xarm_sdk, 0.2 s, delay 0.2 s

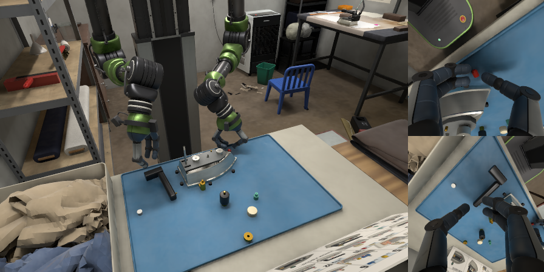R 416 -198 958, 0 -1 -100, -82 58 0, 22, tips 0 -20 146, 12 19 147, -12 19 147. L 315 112 823, 4 3 -100, 64 77 5, 16, tips 0 17 129, 12 -16 131, -12 -16 130. Base. Camera 975 -220 1419, -76 26 -59, 36 93 -4
right.set_servo_cartesian([415.8, -198.2, 957.8, -179.9, -0.6, -125.1])
right.set_gripper_position(149)
right.move_thumb(0.0, -20.1, 145.7)
right.move_index(11.5, 19.0, 146.7)
right.move_middle(-11.5, 19.1, 146.8)
left.set_servo_cartesian([315.2, 112.4, 822.6, 177.0, 0.6, 140.2])
left.set_gripper_position(111)
left.move_thumb(0.0, 17.3, 129.2)
left.move_index(11.5, -16.1, 130.8)
left.move_middle(-11.5, -16.3, 130.2)
base.move(0.0, 0.0, 0.0)

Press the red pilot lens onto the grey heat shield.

right.set_servo_cartesian([415.6, -198.0, 957.9, -179.9, -0.7, -125.1])
right.move_thumb(0.0, -20.1, 145.8)
right.move_index(11.5, 19.2, 146.7)
right.move_middle(-11.5, 18.5, 146.6)
left.set_servo_cartesian([314.6, 111.8, 806.8, 177.0, 0.6, 138.3])
left.move_thumb(0.0, 17.6, 129.3)
left.move_index(11.5, -16.2, 130.9)
left.move_middle(-11.5, -16.3, 131.1)
